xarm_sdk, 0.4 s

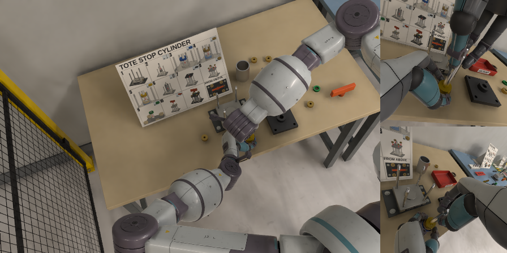R 596 63 138, 0 0 -100, 44 -90 0, 6, tips 22 42 153, 34 68 155, 9 68 154. L 597 69 35, 2 -76 -65, -100 -3 0, 21, tips 21 -29 153, 22 -85 155, 9 -56 79. Base. Camera 121 445 1350, 44 -14 -89, -52 -85 -12
right.set_servo_cartesian([596.3, 62.7, 138.4, 180.0, 0.1, 25.9])
right.set_gripper_position(41)
right.move_thumb(21.6, 41.8, 152.9)
right.move_index(33.9, 68.3, 154.8)
right.move_middle(9.0, 67.5, 154.3)
left.set_servo_cartesian([597.3, 68.8, 34.7, 179.8, -49.8, -88.4])
left.set_gripper_position(152)
left.move_thumb(21.2, -28.8, 152.9)
left.move_index(22.4, -85.3, 154.8)
left.move_middle(9.1, -55.6, 78.6)
base.move(0.0, 0.0, 0.0)

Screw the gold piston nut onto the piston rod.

right.set_servo_cartesian([596.4, 62.1, 138.3, 180.0, 0.2, 52.6])
right.set_gripper_position(0)
right.move_thumb(23.5, 58.6, 147.9)
right.move_index(32.0, 58.3, 151.4)
right.move_middle(8.8, 61.6, 151.0)
left.set_servo_cartesian([597.2, 69.0, 35.3, 179.7, -49.8, -88.3])
left.set_gripper_position(45)
left.move_thumb(24.3, -52.0, 146.8)
left.move_index(25.6, -62.7, 148.6)
left.move_middle(9.1, -55.6, 79.3)
base.move(0.1, 0.0, 0.0)
